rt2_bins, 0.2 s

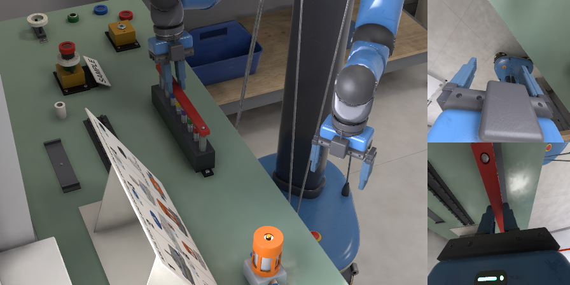R 422 -157 969, 14 19 -97, -80 60 0, 21. L 520 299 981, 0 0 -100, 0 -100 0, 94. Base. Camera 1588 572 1980, -67 -35 -65, -49 87 2

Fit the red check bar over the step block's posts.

0 128 129 124 128 128 128 254 128 128 128 128 128 128 0 128 128 128
